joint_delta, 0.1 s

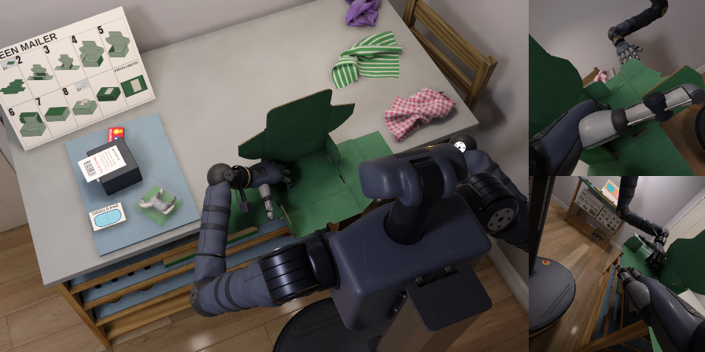R joints -18 41 8 122 85 -83 -68, 304 -237 800, 2 17 -99, 8 98 17, 29, tips 55 104 74, 27 144 97, 4 151 104, -18 145 97, -40 123 85. L joints 18 30 -24 101 82 -76 -57, 441 97 807, -2 -29 -96, -9 95 -29, 65, tips 122 -1 32, 21 -80 125, 1 -80 125, -13 -81 121, -33 -82 110. Torso joints 671. Base. Camera -342 435 2307, 48 -18 -86, -35 -94 0

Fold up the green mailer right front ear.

R529490458545471505568502t500500500i500500500m500504496r500500500l500500500 L505495488478486496503499t500500500i500499500m502501503r500500500l500500500 T499 B500500500
